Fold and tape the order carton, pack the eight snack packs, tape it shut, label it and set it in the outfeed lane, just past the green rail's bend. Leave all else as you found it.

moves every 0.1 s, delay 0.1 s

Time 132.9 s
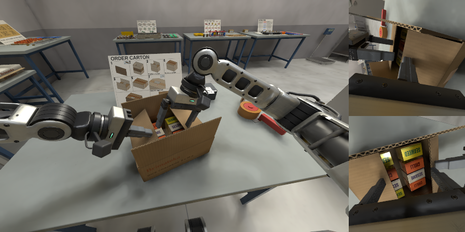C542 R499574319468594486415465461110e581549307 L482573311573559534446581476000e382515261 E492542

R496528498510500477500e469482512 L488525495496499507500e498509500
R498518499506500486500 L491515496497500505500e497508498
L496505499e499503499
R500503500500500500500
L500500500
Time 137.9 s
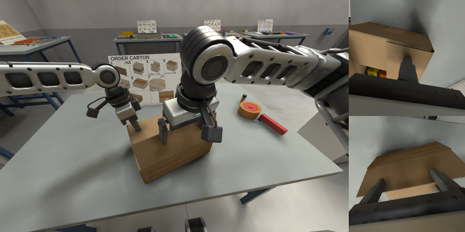C542 R506565306492599515411500455110e580524310 L466583325521598497459512590000e399517282 E492542

R490523520495500497500
R491527518495500497500
R493530515494500497500
R494531513494500497500
R494529512496501498500
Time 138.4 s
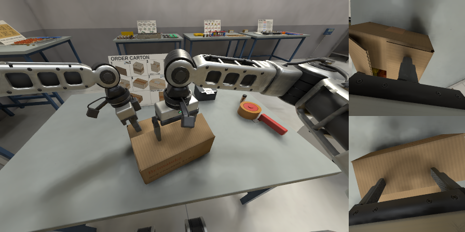C542 R501577316498600504411500455110e574530312 L467583325522598497459512590000e399517282 E492542

R496518509498501499500
R498507504
hold
hold
L505505487497498500530
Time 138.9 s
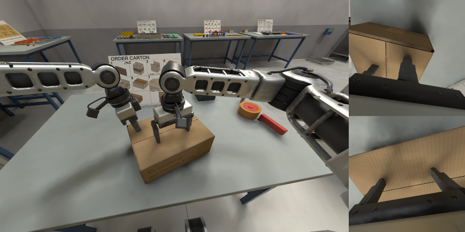C542 R500584319500600499411500455110e571534313 L466584325521598497459512590000e399517282 E492542

L510502477497496500540
L511501475498497500540
L508502481499498500540
L507504484500500501529
L503506491503500502500
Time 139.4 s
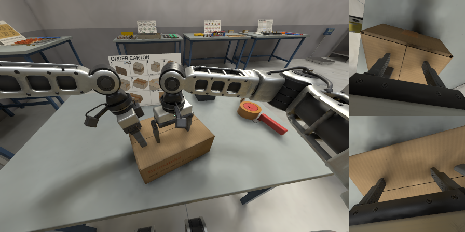C542 R499584319500600500411500455110e571534313 L471582315521598499455511589080e398515281 E492542

L503508492505500503500
R500501501501500500463 L502509494506499504500e504493501
R504486503e504489499 Le503495501
R509468507500502501460 L500507498499500500500
R513460518500513503476 L500507498
